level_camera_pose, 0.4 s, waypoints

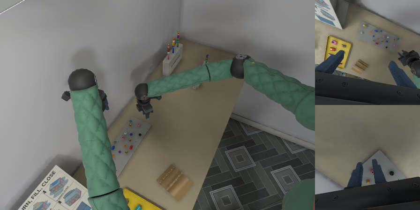R -93 1047 720, 0 100 0, 51 0 -86, 24. L -247 702 465, 0 100 0, 33 0 94, 110. Base. Camera 1123, -2 80 60, 100 2 0
R477762430500600500551500414024 L438675366500600500533500594110 B500500500

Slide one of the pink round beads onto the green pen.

R465769422500600500546500411028
